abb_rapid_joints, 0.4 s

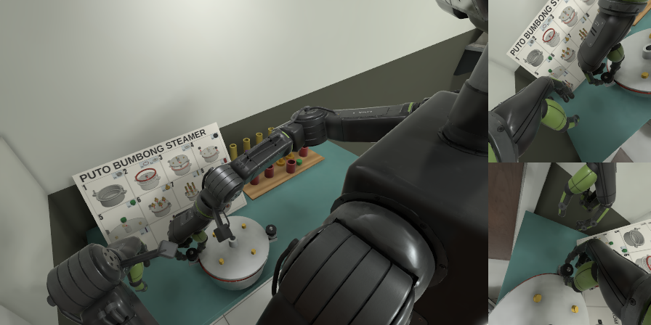R joints 73 -11 -92 84 49 -59 42, 371 254 926, 0 1 -100, 50 86 1, 12, tips 8 29 124, 21 66 125, 6 45 79, -10 41 72, -21 39 64. L joints 6 27 31 126 51 -108 -19, 371 367 971, 0 0 -100, -93 36 0, 36, tips 15 -21 124, 24 -72 125, 7 -72 125, -10 -40 66, -21 -39 60. Torso joints 464. Base. Camera 11 356 1470, 61 -49 -62, -66 -75 -6
T_ROB_R: MoveAbsJ [73.0,-10.6,-92.2,83.7,49.5,-59.3,41.7], vmax, fine, tool0;
T_ROB_R: g_MoveTo 11.8;
T_ROB_R: Set_thumb [8.5,28.6,123.7];
T_ROB_R: Set_index [21.1,65.6,124.6];
T_ROB_R: Set_middle [6.4,45.1,79.2];
T_ROB_R: Set_ring [-9.8,41.2,71.6];
T_ROB_R: Set_little [-21.1,39.1,63.8];
T_ROB_L: MoveAbsJ [6.0,27.2,31.2,126.1,51.4,-107.8,-19.3], vmax, fine, tool0;
T_ROB_L: g_MoveTo 35.9;
T_ROB_L: Set_thumb [14.8,-21.3,124.0];
T_ROB_L: Set_index [24.0,-72.3,124.7];
T_ROB_L: Set_middle [6.7,-72.0,125.0];
T_ROB_L: Set_ring [-9.7,-40.5,66.2];
T_ROB_L: Set_little [-20.8,-38.8,60.0];
Set_torso [464.1];
Set_base [0.0,0.0,0.0];

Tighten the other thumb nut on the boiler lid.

T_ROB_R: MoveAbsJ [73.0,-10.6,-92.2,83.8,49.4,-59.3,41.9], vmax, fine, tool0;
T_ROB_R: g_MoveTo 19.0;
T_ROB_R: Set_thumb [13.0,23.2,123.5];
T_ROB_R: Set_index [18.3,71.5,124.4];
T_ROB_R: Set_middle [6.4,44.6,78.8];
T_ROB_R: Set_ring [-9.8,41.2,71.2];
T_ROB_R: Set_little [-21.1,39.1,63.4];
T_ROB_L: MoveAbsJ [6.0,27.2,31.3,126.2,51.4,-107.8,-19.3], vmax, fine, tool0;
T_ROB_L: g_MoveTo 35.6;
T_ROB_L: Set_thumb [15.0,-20.9,123.9];
T_ROB_L: Set_little [-20.7,-38.8,60.0];
Set_base [0.0,-0.1,0.0];
